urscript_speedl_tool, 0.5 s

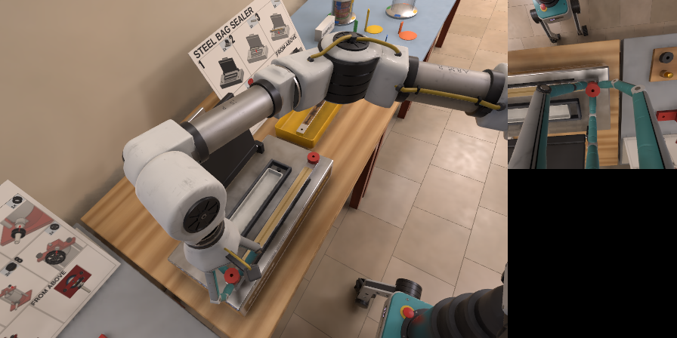R -116 562 174, 0 100 0, -94 0 -35, 24, tips 0 -18 199, 17 10 199, -15 10 199. Base. Camera 1532, -10 79 60, 99 13 0

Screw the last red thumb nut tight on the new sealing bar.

speedl(in_tool([0.001, -0.002, 0.011, 0.00, 0.00, 0.38]), a=5)
rq_move(242)
set_thumb([0.000, 0.000, 0.000])
set_index([0.000, 0.000, 0.000])
set_middle([0.000, 0.000, 0.000])
set_base([0.000, 0.000, 0.000])
